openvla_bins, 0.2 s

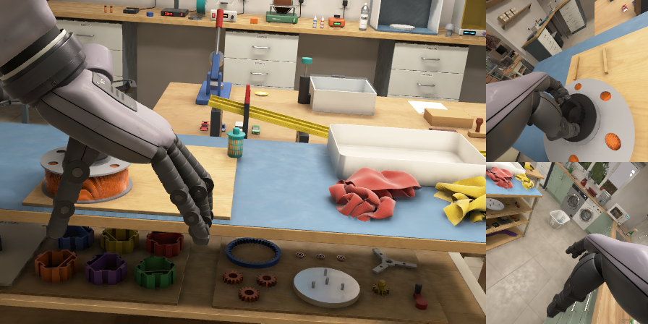R -100 52 524, -6 94 35, 97 -2 24, 96, tips 15 -12 123, 26 105 124, 5 106 125, -16 106 122, -40 102 103. L -346 -39 1337, -6 94 34, 52 32 -79, 47, tips 15 -16 124, 23 -78 125, 5 -78 125, -12 -41 58, -27 -39 53. Base. Camera 557, 6 -94 -35

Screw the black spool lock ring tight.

128 128 128 128 128 128 255 128 128 128 128 128 128 128 128 128 128 128 128 128 128 128 128 129 128 123 203 156 86 128 128 128 128 128 128 128 128 128 128 127 127 128 128 128 128 128 128
